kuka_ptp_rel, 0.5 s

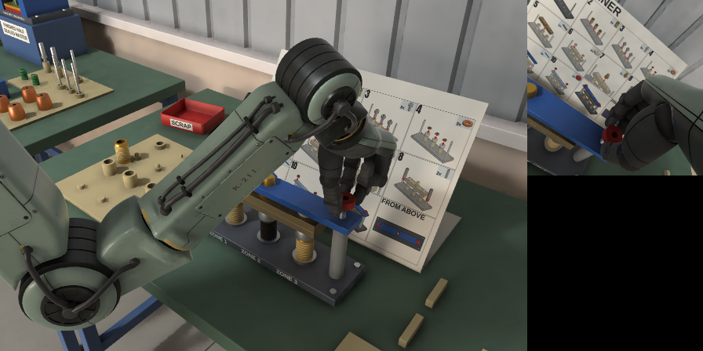R joints -4 13 118 20 -99 -26, 571 124 175, 0 0 -100, 78 63 0, 22, tips 20 35 148, 31 76 150, 8 77 149, -13 50 70. Torso joints 704. Base. Camera 341 -407 597, 16 81 -56, 98 -20 -1

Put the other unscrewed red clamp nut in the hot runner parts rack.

PTP_REL {A1 0.00, A2 1.00, A3 1.01, A4 0.12, A5 -1.88, A6 0.71}
GRIP(7.0)
